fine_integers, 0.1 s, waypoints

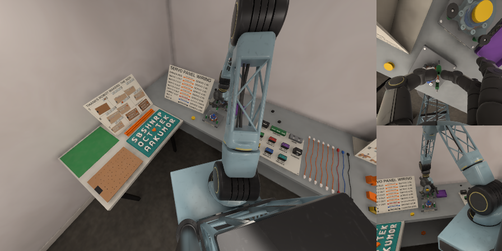R 631 -216 107, 1 0 -100, -27 -96 0, 6, tips 0 -17 158, 30 95 176, 0 13 160, -30 95 176. Base. Camera 9 186 872, 54 -13 -83, -24 -97 0
63109,-21615,10659,31121,-4256,126,609,0,-1670,15818,3034,9495,17597,0,1269,16017,-3034,9489,17599,0,0,0

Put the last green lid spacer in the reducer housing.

62669,-21602,9751,31113,-4149,178,0,0,-982,15418,3034,9460,17612,0,273,15492,-3034,9461,17611,-21,-3,5
